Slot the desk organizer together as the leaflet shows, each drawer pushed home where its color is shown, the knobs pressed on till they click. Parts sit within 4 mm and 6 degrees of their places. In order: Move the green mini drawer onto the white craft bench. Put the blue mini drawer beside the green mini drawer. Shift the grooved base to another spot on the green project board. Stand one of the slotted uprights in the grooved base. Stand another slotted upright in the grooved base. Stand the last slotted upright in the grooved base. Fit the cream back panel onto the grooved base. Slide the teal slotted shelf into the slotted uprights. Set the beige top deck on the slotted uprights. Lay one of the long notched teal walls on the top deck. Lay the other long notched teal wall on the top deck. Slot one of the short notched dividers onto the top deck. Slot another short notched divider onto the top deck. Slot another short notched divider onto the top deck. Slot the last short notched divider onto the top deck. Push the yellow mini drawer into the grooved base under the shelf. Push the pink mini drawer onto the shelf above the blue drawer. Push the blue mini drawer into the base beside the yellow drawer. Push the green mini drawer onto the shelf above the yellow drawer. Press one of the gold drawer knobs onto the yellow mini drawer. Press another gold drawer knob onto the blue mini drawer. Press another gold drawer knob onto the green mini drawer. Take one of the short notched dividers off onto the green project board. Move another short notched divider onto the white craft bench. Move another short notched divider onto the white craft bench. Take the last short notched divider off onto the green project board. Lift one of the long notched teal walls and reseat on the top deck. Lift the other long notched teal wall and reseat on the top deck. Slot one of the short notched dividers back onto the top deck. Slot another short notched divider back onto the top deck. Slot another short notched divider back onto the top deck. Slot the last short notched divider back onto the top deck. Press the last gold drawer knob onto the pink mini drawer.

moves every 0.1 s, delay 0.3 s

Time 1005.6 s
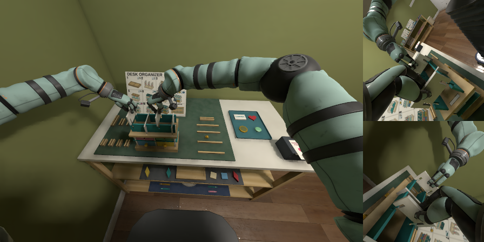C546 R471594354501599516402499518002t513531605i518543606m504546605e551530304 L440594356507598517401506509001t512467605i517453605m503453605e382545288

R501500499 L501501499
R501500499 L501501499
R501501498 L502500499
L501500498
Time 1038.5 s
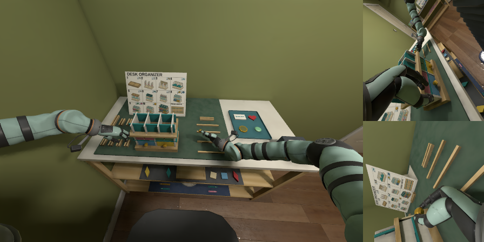C546 R527632354412467534499574567007t513526604i513553605m505537554e600577287 L430615330501598517403505476020t512477605i518444605m504444605e368543265

R493498493493502510500
R494498494494502508500
R495498495496501506500
R497498496498501505500e497501501
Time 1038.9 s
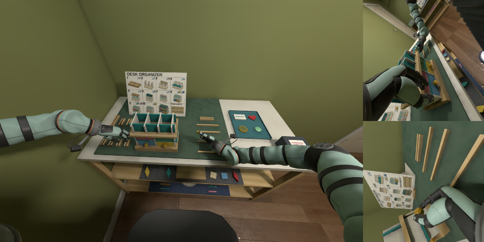C546 R524632351419457541488580559007t513526604i513553605m505538553e600580285 L430615330501598517403505476020t512477605i518444605m504444605e368543265

R499498497499501503500e498500501
R500498498499500502500
hold
hold
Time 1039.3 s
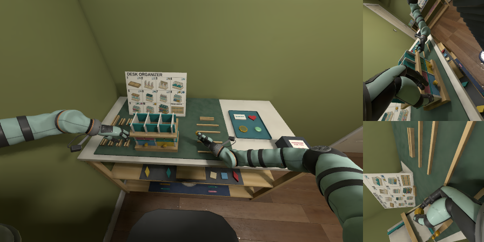C546 R522631350425452546481582554008t512525604i513553605m505538553e599582285 L430615331501598517403505476020t512477605i518444605m504444605e368543265

R500498498500500500500
R499498497499500502500
R497499495497501504500
R496499493496501505500
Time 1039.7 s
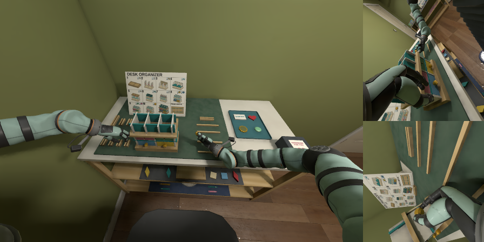C546 R521631349426451546479582553008t512525604i513553605m505538553e599583285 L430615331501598517403505476020t512477605i518444605m504444605e368543265

R495498491495501507500
R493498490494501509500
R492498489493501510500
R492498488493501510500
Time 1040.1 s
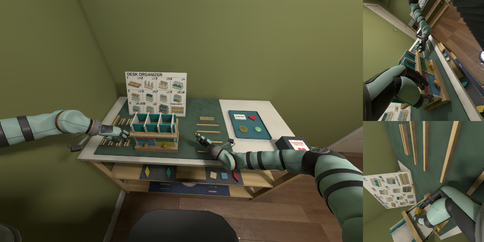C546 R520631348430449550475583550008t512525604i513553605m505538553e599584284 L430615330501598517403505476020t512477605i518444605m504444605e368543265

R492499488493502510500
R492499489493502511500
R492498489494501511500
R493499489494501510500
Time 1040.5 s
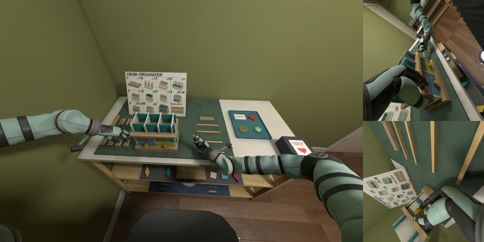C546 R517631343439445556463583541008t512525604i513553605m505538553e599587282 L430615331501598517403505476020t512477605i518444605m504444605e368543265

R492498489493501510500
R491498489493501510500
R492498489493501510500
R492498489493501510500
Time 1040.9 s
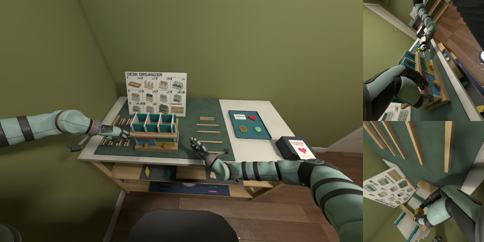C546 R513631339450442564451580534008t512525604i513553605m505538553e598592279 L430615331501598517403505476020t512477605i518444605m504444605e368543265

R491499489494501510500
R491499489494501511500
R490499489493501511500e493509497
R489498490493501510500
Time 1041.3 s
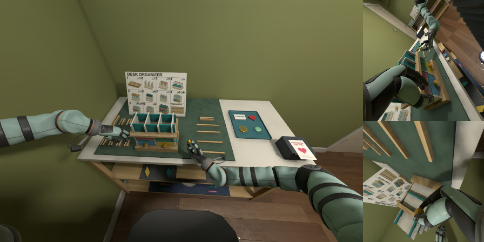C546 R509631335460442571439575527007t512525604i513553605m505538553e597596277 L430615331501598517403505476020t512477605i518444605m504444605e368543265

R489498491494501510500
R488499492493501510500
R487499495493501510500
R485499496494501511500
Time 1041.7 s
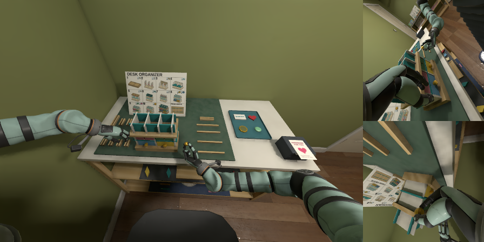C546 R505630331470443577428566521007t512525604i513553605m505538553e594601275 L430615331501598517403505476020t512477605i518444605m504444605e368543265

R484499496494501511500
R484499497493500510500
R484499498493500510500 L501498499
R485498498493501510500
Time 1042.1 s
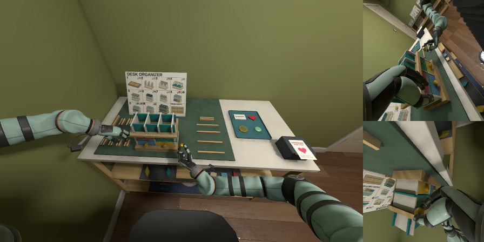C546 R498631330481447583418555516007t512525604i513553605m505538553e589606273 L430615331501598517403505476020t512477605i518444605m504444605e368543265

R485497498493501510500
R486497498494500510500
R487497499494500511500
R487498500494501511500
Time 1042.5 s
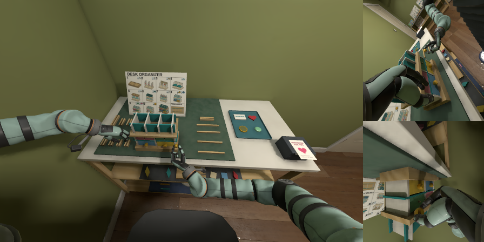C546 R491631329489454588411543512007t512525604i513553605m505538553e582611271 L430615331501598517403505476020t512477605i518444605m504444605e368543265

R487498501493501510500
R488498502493500510500
R489498503494500511500e485503501
R489497503494501511500e485503501
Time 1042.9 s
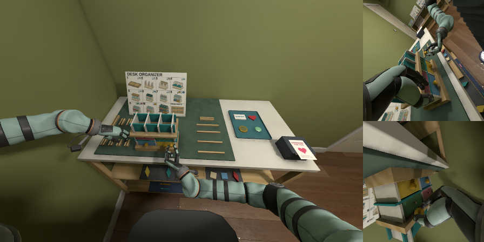C546 R485631330497461592405529509007t512525604i513553605m505538553e576614270 L430615331501598517403505476020t512477605i518444605m504444605e368543265

R489498503494501510500
R490498502494500510500
R492498502495500508500
R493498501496500506500
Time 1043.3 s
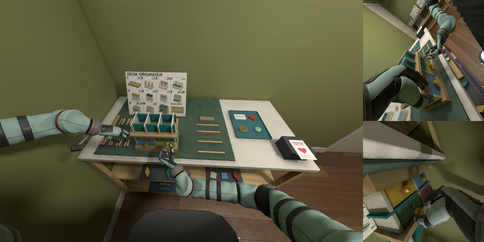C546 R480631332504470595401513508007t512525604i513553605m505538553e569616269 L430615331501598517403505476020t512477605i518444605m504444605e368542265

R496498500497500505500
R498498500498500503500
hold
hold
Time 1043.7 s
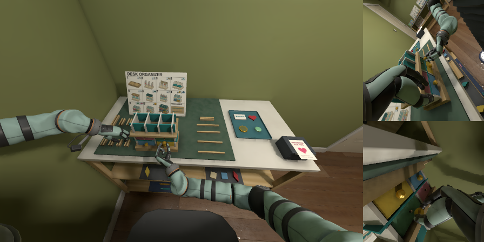C546 R476631333507477597400502508007t512525604i513553605m505538553e564617269 L430615331501598517403505476020t512477605i518444605m504444605e369542265

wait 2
R501499501
R500499503500501501500
R500499503t501509497i501493498
R500500503500501500500
